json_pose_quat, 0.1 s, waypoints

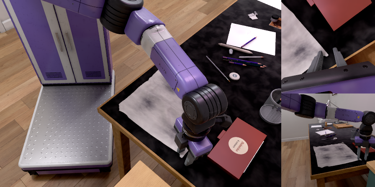R 612 541 765, 0 0 -100, 93 37 0, 34. Camera 920 382 1436, -64 4 -77, 5 100 1
{"arm": {"position": [0.612, 0.541, 0.765], "rotation": [0.001, -0.562, -0.827, 0.002], "gripper": 0.034}}

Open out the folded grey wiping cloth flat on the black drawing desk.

{"arm": {"position": [0.613, 0.540, 0.775], "rotation": [0.001, -0.559, -0.829, 0.001]}}
